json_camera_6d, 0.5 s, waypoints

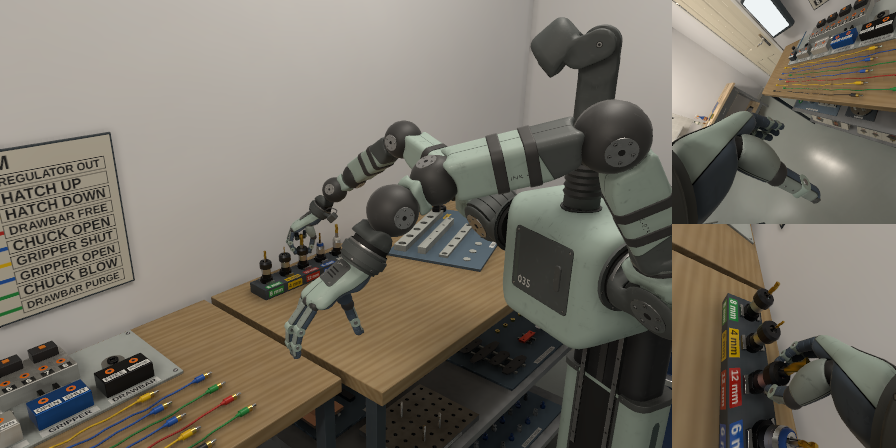R -96 75 1628, 2 94 34, -100 0 6, 26, tips 11 20 104, 20 59 105, 5 58 104, -8 34 51. L -14 158 793, 3 94 35, 93 -15 34, 81, tips 13 10 103, 18 -89 104, 3 -89 105, -11 -90 102. Base. Camera 1579, -3 -94 -35
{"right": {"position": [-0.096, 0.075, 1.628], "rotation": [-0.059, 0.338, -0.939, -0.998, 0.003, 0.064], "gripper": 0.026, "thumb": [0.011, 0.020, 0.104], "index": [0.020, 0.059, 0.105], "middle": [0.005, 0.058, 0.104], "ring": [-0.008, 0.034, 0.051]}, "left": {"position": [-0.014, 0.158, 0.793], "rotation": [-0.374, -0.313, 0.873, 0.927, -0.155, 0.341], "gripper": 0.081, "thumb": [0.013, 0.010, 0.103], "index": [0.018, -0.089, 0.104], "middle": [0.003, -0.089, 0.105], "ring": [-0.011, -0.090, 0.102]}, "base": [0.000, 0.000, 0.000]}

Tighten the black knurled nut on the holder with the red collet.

{"right": {"position": [-0.096, 0.074, 1.628], "rotation": [-0.933, 0.154, -0.326, -0.359, -0.308, 0.881], "gripper": 0.012, "thumb": [0.015, 0.024, 0.103], "index": [0.019, 0.056, 0.104], "middle": [0.006, 0.057, 0.104], "ring": [-0.008, 0.035, 0.048]}, "left": {"position": [-0.014, 0.158, 0.793], "rotation": [-0.374, -0.314, 0.873, 0.927, -0.155, 0.341], "gripper": 0.081, "thumb": [0.013, 0.010, 0.103], "index": [0.018, -0.089, 0.104], "middle": [0.003, -0.089, 0.105], "ring": [-0.011, -0.090, 0.102]}, "base": [0.000, 0.000, 0.000]}
